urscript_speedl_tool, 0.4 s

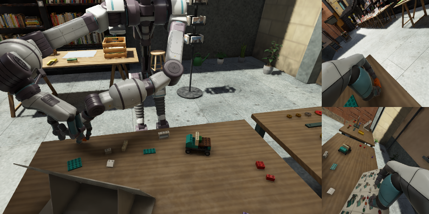R -303 405 483, 0 100 0, 96 0 -26, 26, tips 22 26 153, 22 90 155, 9 54 92. L -433 674 807, 0 100 0, 100 0 -7, 12, tips 21 -36 152, 23 -81 154, 9 -55 80. Base. Camera 723, 0 52 86, 100 1 0

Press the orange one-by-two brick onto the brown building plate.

speedl(in_tool([0.000, 0.000, 0.000, 0.00, 0.00, 0.00]), a=5) # right
rq_move(200) # right
set_thumb([0.000, 0.000, 0.000]) # right
set_index([0.000, 0.000, 0.000]) # right
set_middle([0.000, 0.000, 0.000]) # right
speedl(in_tool([-0.006, 0.099, -0.166, 0.00, -0.02, -0.23]), a=5) # left
rq_move(255) # left
set_thumb([0.000, 0.000, 0.000]) # left
set_index([0.000, 0.000, 0.000]) # left
set_middle([0.000, 0.000, 0.000]) # left
set_base([0.000, 0.000, 0.000])
